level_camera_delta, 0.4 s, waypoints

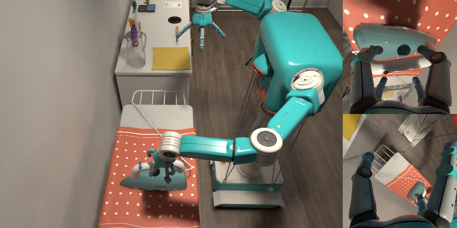R 119 644 995, 0 100 0, -2 0 -100, 126, tips 0 -73 123, 96 0 108, 0 72 123, -96 0 108. L -50 920 555, -21 95 24, -61 7 -79, 95, tips 0 55 124, 53 0 124, 0 -53 124, -53 0 124. Camera 1944, -1 75 66, 100 1 0

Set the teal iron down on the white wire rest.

R500500500t500500500i500500500r500500500 L494534510500498500489t500496499i493500500m500507500r507500500
